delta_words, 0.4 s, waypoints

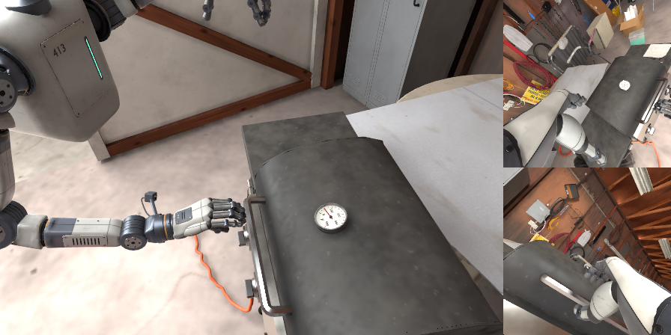R -85 663 494, 77 62 14, 61 -79 10, 56, tips 15 12 124, 21 82 125, 4 82 125, -12 83 122, -27 85 109. L -51 266 697, 0 100 0, -95 0 31, 96, tips 15 12 123, 21 -106 124, 4 -106 125, -13 -107 122, -28 -104 102. Camera 796, -4 70 71, 100 6 0

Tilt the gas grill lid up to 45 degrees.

R right 34 down 30 away 7 close 8t501505500i500496500m500496500r500496500l500496500 L right 0
